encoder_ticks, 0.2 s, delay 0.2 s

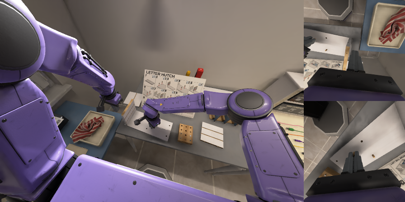R joints 102 -2 62 93 81 73 -75, 389 85 87, -1 -1 -100, 60 80 -1, 6. L joints 163 -8 -12 130 30 -41 -20, 387 295 208, 1 1 -100, 11 99 1, 0. Torso joints 789. Base. Head 14 52. Camera 123 19 698, 60 15 -79, 24 -97 0
3203,2029,2755,3106,2975,2881,1200,6,3903,1954,1915,3530,2386,1579,1819,0,789,0,0,2048,2209,2640

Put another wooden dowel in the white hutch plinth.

3155,1944,2754,3003,2973,2877,1182,0,3903,1954,1916,3530,2386,1578,1819,0,789,0,0,2048,2209,2640
